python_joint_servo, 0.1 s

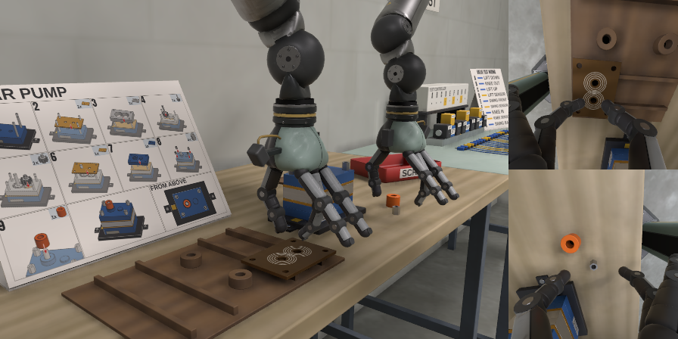R joints 81 23 -127 115 -55 -24 2, 339 -113 44, 0 0 -100, -100 9 0, 73, tips 0 -44 145, 23 103 129, 0 46 147, -23 103 129. L joints 80 47 -122 121 -58 -26 -22, 343 229 66, 0 0 -100, 100 -1 0, 23, tips 0 21 145, 23 -103 129, 0 -20 146, -23 -103 129. Torso joints 926. Base. Camera -32 737 287, 65 -73 -21, -75 -66 -1
right.servo_j([1.413, 0.395, -2.223, 2.005, -0.955, -0.420, 0.041])
right.gripper.move(0.073)
right.move_thumb(0.000, -0.044, 0.145)
right.move_index(0.023, 0.103, 0.129)
right.move_middle(0.000, 0.046, 0.147)
right.move_ring(-0.023, 0.103, 0.129)
left.servo_j([1.393, 0.827, -2.137, 2.118, -1.009, -0.457, -0.385])
left.gripper.move(0.023)
left.move_thumb(0.000, 0.021, 0.145)
left.move_index(0.023, -0.103, 0.129)
left.move_middle(0.000, -0.020, 0.146)
left.move_ring(-0.023, -0.103, 0.129)
torso.move(0.926)
base.move(0.000, 0.000, 0.000)

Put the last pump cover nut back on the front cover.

right.servo_j([1.385, 0.393, -2.226, 1.978, -0.941, -0.432, -0.002])
right.gripper.move(0.063)
right.move_thumb(0.000, -0.043, 0.145)
right.move_middle(0.000, 0.036, 0.147)
left.move_ring(-0.023, -0.104, 0.128)
